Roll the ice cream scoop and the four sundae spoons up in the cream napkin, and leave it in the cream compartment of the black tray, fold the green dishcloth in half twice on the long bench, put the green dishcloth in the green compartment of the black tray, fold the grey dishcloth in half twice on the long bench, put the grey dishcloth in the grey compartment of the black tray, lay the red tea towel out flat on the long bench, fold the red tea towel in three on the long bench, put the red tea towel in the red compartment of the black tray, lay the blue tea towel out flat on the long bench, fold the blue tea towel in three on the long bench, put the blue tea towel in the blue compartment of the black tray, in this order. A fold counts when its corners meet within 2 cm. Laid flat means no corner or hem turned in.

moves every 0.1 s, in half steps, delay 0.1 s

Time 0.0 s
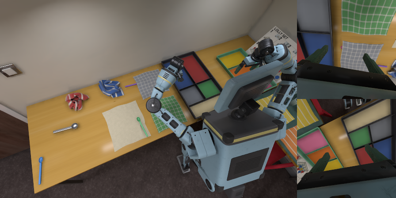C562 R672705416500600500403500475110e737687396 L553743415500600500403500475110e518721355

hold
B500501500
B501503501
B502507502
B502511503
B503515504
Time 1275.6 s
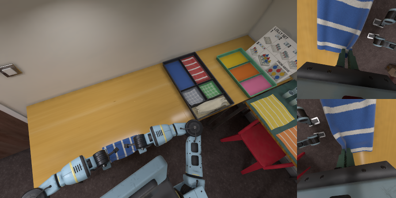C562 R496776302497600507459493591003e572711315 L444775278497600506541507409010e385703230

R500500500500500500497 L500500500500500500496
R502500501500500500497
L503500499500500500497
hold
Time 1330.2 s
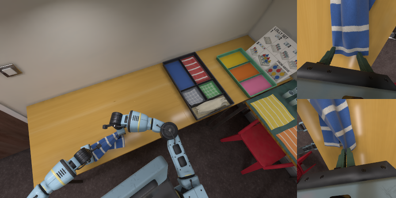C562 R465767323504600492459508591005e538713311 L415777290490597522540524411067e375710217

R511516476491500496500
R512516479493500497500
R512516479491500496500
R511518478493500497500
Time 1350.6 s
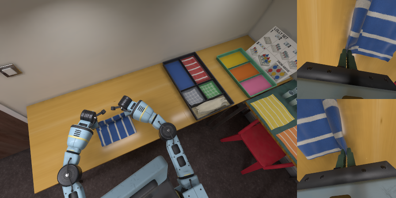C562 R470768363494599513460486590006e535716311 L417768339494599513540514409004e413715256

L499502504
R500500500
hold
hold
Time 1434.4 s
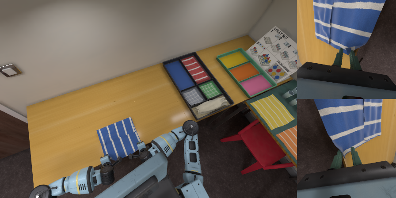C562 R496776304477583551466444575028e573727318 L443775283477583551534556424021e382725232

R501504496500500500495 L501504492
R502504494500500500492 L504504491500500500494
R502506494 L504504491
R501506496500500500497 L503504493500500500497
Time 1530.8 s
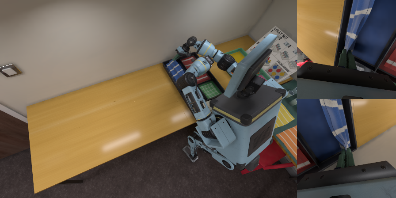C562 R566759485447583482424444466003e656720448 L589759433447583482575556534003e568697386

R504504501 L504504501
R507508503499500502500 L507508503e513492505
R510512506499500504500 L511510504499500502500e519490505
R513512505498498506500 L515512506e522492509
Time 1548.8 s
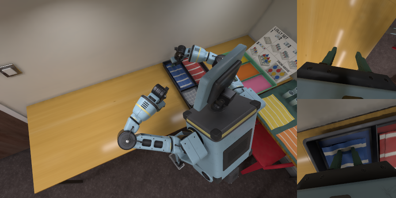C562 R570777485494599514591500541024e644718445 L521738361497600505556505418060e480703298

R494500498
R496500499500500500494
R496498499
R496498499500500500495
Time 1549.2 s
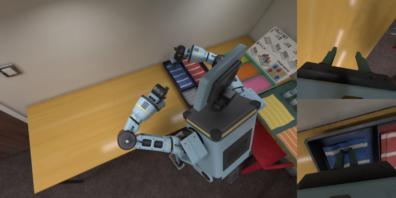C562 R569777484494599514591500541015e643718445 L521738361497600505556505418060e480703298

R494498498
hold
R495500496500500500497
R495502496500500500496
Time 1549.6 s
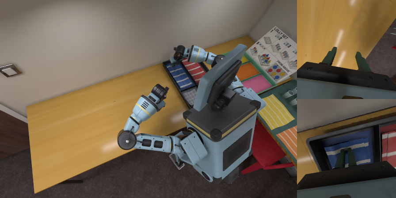C562 R568777484494599514591500541004e642718445 L521738361497600505556505418060e480703298

R494502498500500500497
R494500498
hold
hold
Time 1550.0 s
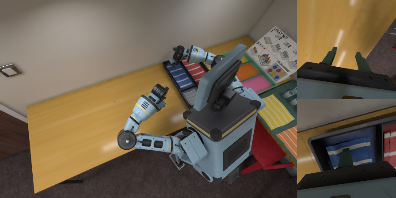C562 R567777483494599514591500541000e641718444 L521738361497600505556505418060e480703298

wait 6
R499498502
R499496504502500501506
R497492507504500501500
R496490509504500501500
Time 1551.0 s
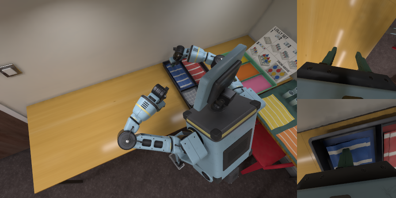C562 R567776484493599515591500541002e641718444 L521738361497600505556505418060e480703298

R493496506503500503500
R492506503503500503500
R496510505504500501500
R496506505
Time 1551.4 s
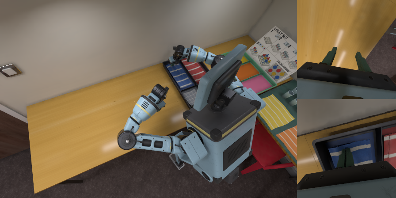C562 R566776485492598517591501541002e641718444 L521738361497600505556505418060e480703298

R497502501502500501500
hold
R502500501
hold
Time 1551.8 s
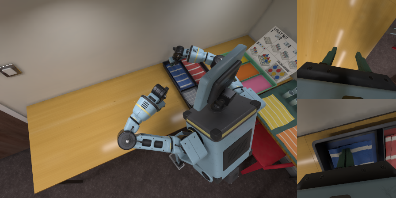C562 R565777485491598519591500541002e641718444 L521738361497600505556505418060e480703298

hold
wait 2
R500502500
hold
R499502502
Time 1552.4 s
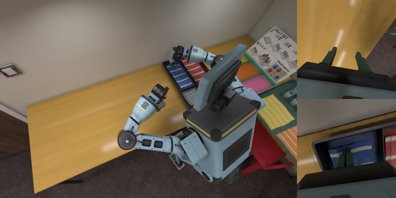C562 R565777486491598519591500541002e641718444 L521738361497600505556505418060e480703298

R499502502
hold
R498502499
hold
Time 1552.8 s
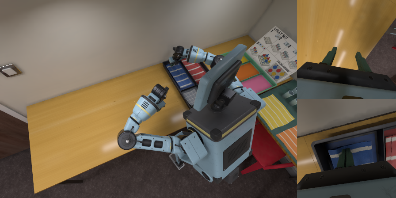C562 R565777486491598519591500541002e640718444 L521738361497600505556505418060e480703298

R496502499
R494502498
R493502497
R493502497
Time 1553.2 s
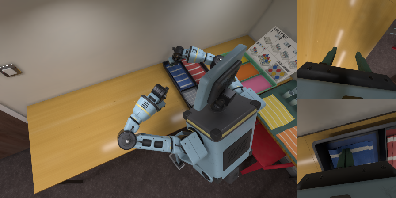C562 R564778485491598519591500541002e640719444 L521738361497600505556505418060e480703298

R493502497
R494502498
hold
hold
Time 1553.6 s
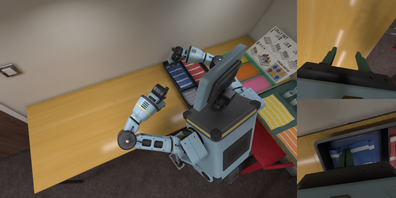C562 R563778485491598519591500541002e638719443 L521738361497600505556505418060e480703298

hold
R500496500
R498490499
R496482499
R493478497501500498500
R488482498
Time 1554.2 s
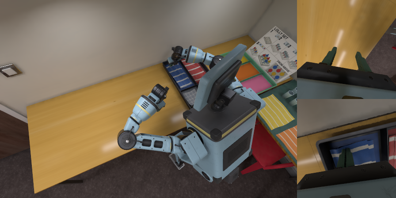C562 R563776485491598519591500541002e638718443 L521738361497600505556505418060e480703298

R482488495
R482496495
R487502495
R493506495
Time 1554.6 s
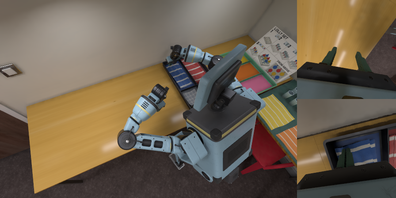C562 R559773484492598519591499541002e634717442 L521738361497600505556505418060e480703298

R496506499
R496506499
R496508499
R496508499
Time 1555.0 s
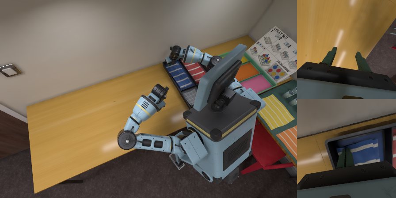C562 R558774483492598519591499541002e633717441 L521738361497600505556505418060e480703298

R496508499
R494510498
R494510498
R494506498
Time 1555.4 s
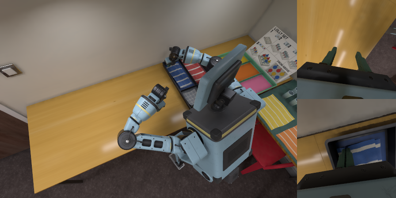C562 R557776483492598519591499541002e632718441 L521738361497600505556505418060e480703298

R496504499
hold
hold
hold
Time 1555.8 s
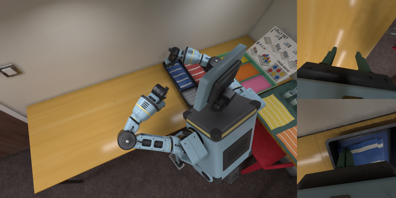C562 R556777482492598519591499541002e631719440 L521738361497600505556505418060e480703298

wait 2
R500504500
R500506500
R500506500
R499506502
hold
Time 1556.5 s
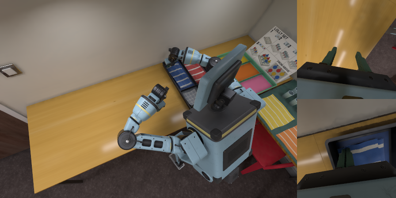C562 R556778482492598519591499541002e631719440 L521738361497600505556505418060e480703298

R500506500
R500508500
hold
hold
hold
R500506500
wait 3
R499508502
hold
hold
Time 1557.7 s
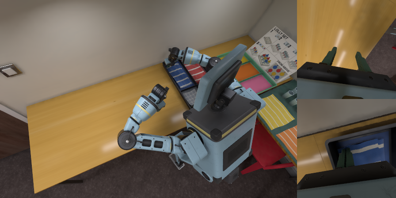C562 R556778483492598519591499541002e631719440 L522738361497600505556505418060e480703298

R500500500
R503492499
R513482505499500502500
R524474511
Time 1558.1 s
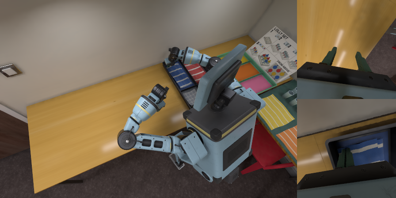C562 R557777483492598519591499541002e631719440 L521738361497600505556505418060e480703298

R531478514
R535488516
R535498516
R535502516
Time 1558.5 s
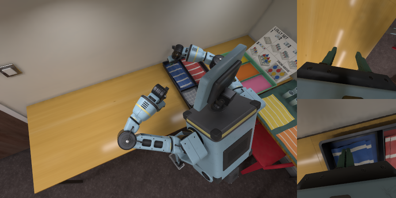C562 R564773486491598519591500541002e638717443 L521738361497600505556505418060e480703298

R537504514
R535508514
R528512511
R519514507
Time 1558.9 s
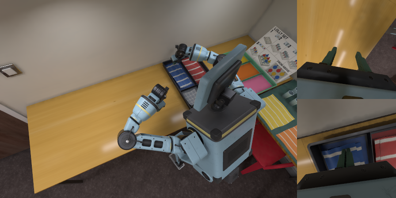C562 R571774489491598519591500541002e645717445 L521738361497600505556505418060e480703298

R509512504
R504508501
R501508503
R501508503
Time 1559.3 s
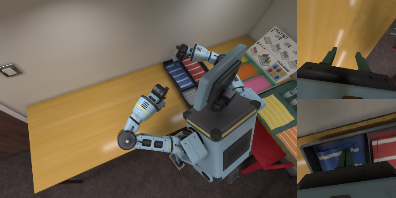C562 R573776490491598519591500541002e647718446 L521738361497600505556505418060e480703298

R501508503
R502506501
hold
hold
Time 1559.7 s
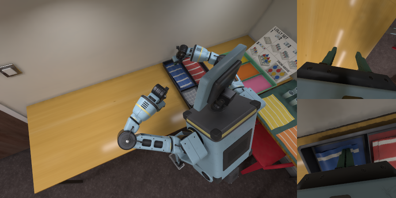C562 R573778490491598519591500541002e647719446 L521738361497600505556505418060e480703298

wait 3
R502500501
hold
R503500503
R503500503
R506500502
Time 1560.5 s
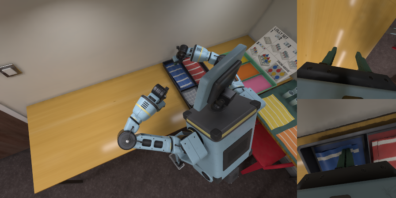C562 R574778490491598519591500541002e648719446 L521738361497600505556505418060e480703298

R506502502
R506500502
R506500502
R506500502
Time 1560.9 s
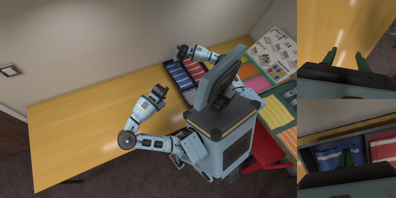C562 R575778491491598519591500541002e649719446 L521738361497600505556505418060e480703298

R503502503
hold
hold
hold
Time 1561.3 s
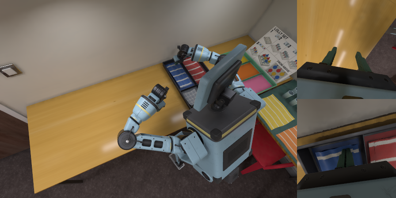C562 R576778491491598519591500541002e649719446 L521738361497600505556505418060e480703298

R500498500
R501492498500500500505
R504488500
R506486500499500502506
R509488504499500504500
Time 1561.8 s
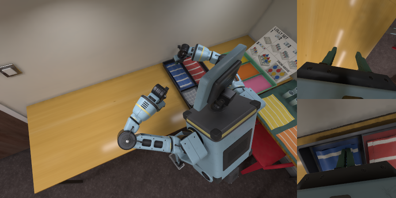C562 R576776491491598519591500541007e650718447 L521738361497600505556505418060e480703298

R512492507499500504500
R514498508499500504500
R513502505499500504500
R512506502499500504500
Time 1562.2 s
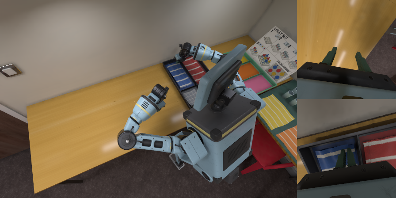C562 R579775492488598518591503541007e653718447 L521738361497600505556505418060e480703298

R508506501499500502505
R504504501
R501504503
R499506502
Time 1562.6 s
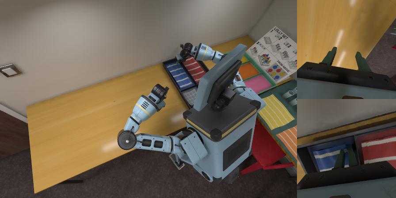C562 R580776493487598517591505541012e656719448 L521738361497600505556505418060e480703298

R500508500
R500508500
R500506500
R500504500500500500503
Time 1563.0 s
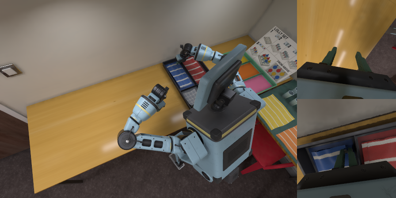C562 R580777493487598517591505541012e656719448 L521738361497600505556505418060e480703298

hold
R500500500500500500494
hold
hold
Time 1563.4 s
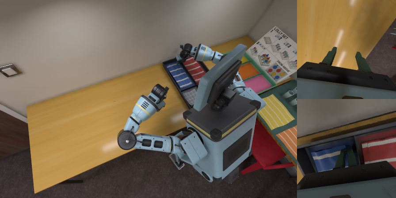C562 R580778493487598517591505541009e656720448 L521738361497600505556505418060e480703298

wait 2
R500504500
hold
R500506500
R500506500
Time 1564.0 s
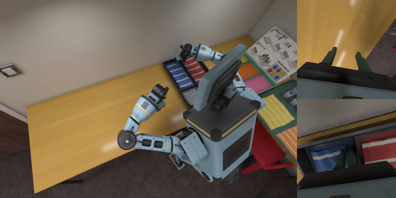C562 R580778493487598518591505541009e656720448 L521738361497600505556505418060e480703298

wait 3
R500506500498500499504
R498506499
R496506499500498500506
R494506498
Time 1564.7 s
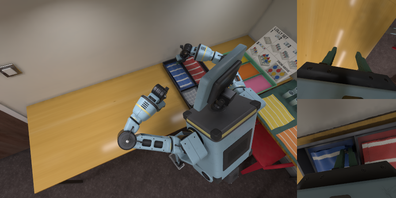C562 R580778493487598517591505540013e655720448 L522738361497600505556505418060e480703298

R496506499500500500504
R494506498
R494506498500500500504
R494504498
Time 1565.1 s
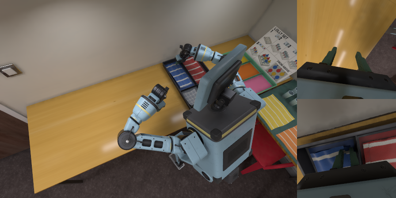C562 R579778493487598517591505541019e655720447 L522738361497600505556505418060e480703298

hold
R499506497
R499506497
hold
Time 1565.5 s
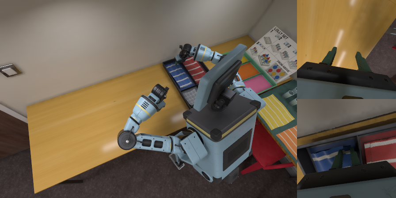C562 R579778492487598517591505541023e654720447 L521738361497600505556505418060e480703298

hold
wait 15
R498506499498500499505
hold
R498506499
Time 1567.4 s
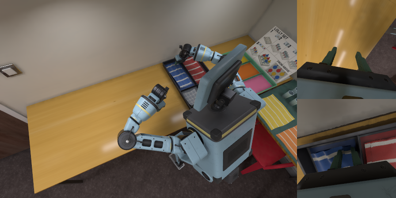C562 R579778492487598517591505541028e654720447 L521738361497600505556505418060e480703298

R498506499501500498500
R496506499
R496506499500500500503
R496506499500500500505
